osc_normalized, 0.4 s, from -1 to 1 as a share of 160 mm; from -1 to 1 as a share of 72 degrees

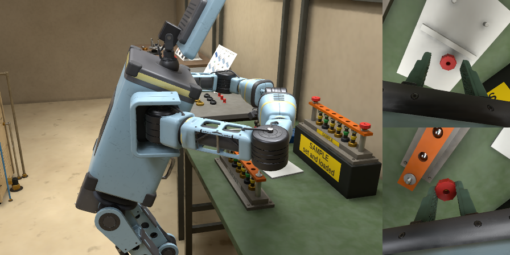R 430 -168 161, 0 0 -100, 57 82 0, 31. L 526 84 77, -1 1 -100, 84 54 0, 50. Base. Camera -1 -1346 731, 12 93 -36, 99 -13 0

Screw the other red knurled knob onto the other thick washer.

[-0.230, -0.292, 0.045, 0.001, -0.001, 0.055, 0.99, 0.110, -0.069, -0.069, -0.001, 0.002, 0.039, 0.09, 0.000, 0.000, 0.000]
